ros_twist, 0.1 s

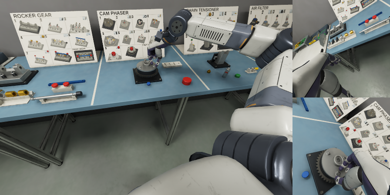R 566 -354 85, -1 -1 -100, 96 28 -1, 8, tips 15 30 124, 15 63 126, 7 43 74, -10 40 66, -22 39 59. L 399 400 165, 0 0 -100, -100 0 0, 96, tips 15 12 123, 21 -106 124, 4 -106 125, -13 -107 122, -28 -104 102. Base. Head -31 46. Camera 119 -41 384, 60 -35 -72, -51 -86 0

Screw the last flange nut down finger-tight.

right_twist: {linear: {x: 0.000, y: 0.000, z: 0.000}, angular: {x: 0.01, y: 0.00, z: 1.72}}
right_gripper: {position: 0.008}
right_thumb: {thumb_x: 0.000, thumb_y: 0.000, thumb_z: 0.000}
right_index: {index_x: 0.000, index_y: 0.000, index_z: 0.000}
right_middle: {middle_x: 0.000, middle_y: 0.000, middle_z: 0.000}
right_ring: {ring_x: 0.000, ring_y: 0.000, ring_z: 0.000}
right_little: {little_x: 0.000, little_y: 0.000, little_z: 0.000}
left_twist: {linear: {x: 0.000, y: 0.000, z: 0.000}, angular: {x: 0.00, y: 0.00, z: 0.00}}
left_gripper: {position: 0.096}
left_thumb: {thumb_x: 0.000, thumb_y: 0.000, thumb_z: 0.000}
left_index: {index_x: 0.000, index_y: 0.000, index_z: 0.000}
left_middle: {middle_x: 0.000, middle_y: 0.000, middle_z: 0.000}
left_ring: {ring_x: 0.000, ring_y: 0.000, ring_z: 0.000}
left_little: {little_x: 0.000, little_y: 0.000, little_z: 0.000}
cmd_vel: {linear: {x: 0.000, y: 0.000}, angular: {z: 0.00}}
head: {pan: 0.00, tilt: 0.00}
